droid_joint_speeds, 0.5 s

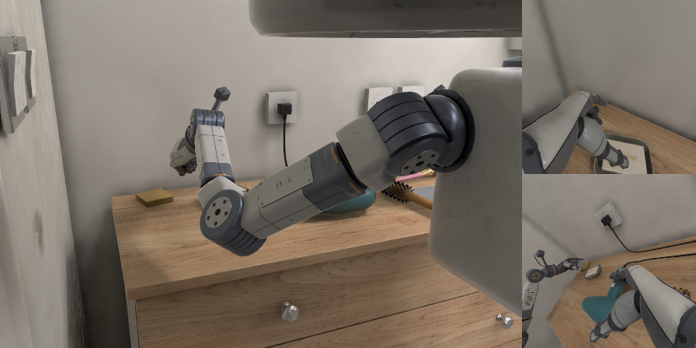R joints 21 23 -3 109 -100 74 -137, 440 -45 976, -23 92 -31, 97 20 -12, 96, tips 15 -12 123, 21 106 124, 4 106 125, -13 107 122, -28 104 102. L joints 38 41 -13 87 36 -64 66, 614 308 940, 46 -48 -75, -73 -69 -1, 72, tips 15 12 123, 16 -105 123, 6 -44 74, -10 -40 66, -22 -39 59. Torso joints 520. Camera -370 541 1234, 89 -35 -30, -36 -93 0

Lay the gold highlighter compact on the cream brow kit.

[0.00, 0.00, 0.00, 0.00, 0.00, 0.00, 0.00, 0.00, 0.000, 0.000, 0.000, 0.000, 0.000, 0.000, 0.000, 0.000, 0.000, 0.000, 0.000, 0.000, 0.000, 0.000, 0.000, 0.04, -0.18, 0.03, -0.09, -0.73, -0.13, 0.67, 0.25, 0.000, 0.000, 0.000, 0.000, 0.000, 0.000, 0.000, 0.000, 0.000, 0.000, 0.000, 0.000, 0.000, 0.000, 0.000, 0.000]
